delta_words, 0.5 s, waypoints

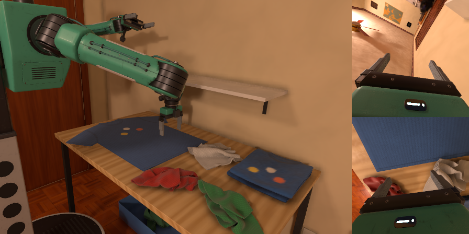R -8 429 1084, 0 100 0, 70 0 72, 110. L -168 -85 1287, 72 -11 -68, 69 27 68, 110. Base. Camera 584, 1 32 95, 100 -4 0

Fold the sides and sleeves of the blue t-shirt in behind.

R right 0 L left 14 down 120 away 161 tipnear 41 ccw 35 tipleft 29 B500500500
